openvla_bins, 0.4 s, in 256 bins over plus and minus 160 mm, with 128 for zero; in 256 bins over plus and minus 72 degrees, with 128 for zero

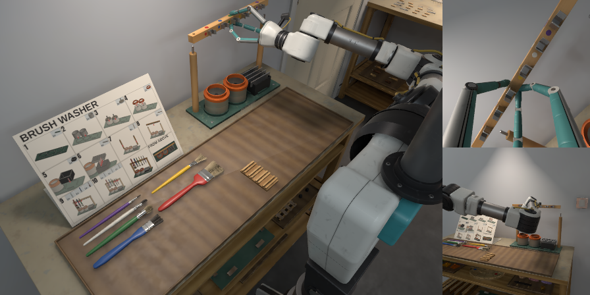R 40 -446 1149, -73 -48 48, 2 69 72, 15, tips 0 -22 199, 4 9 196, -6 9 196. Base. Camera 851, 2 -70 -72

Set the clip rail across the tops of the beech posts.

127 127 138 128 129 130 1 128 128 128 128 128 128 128 128 128 128 128 128
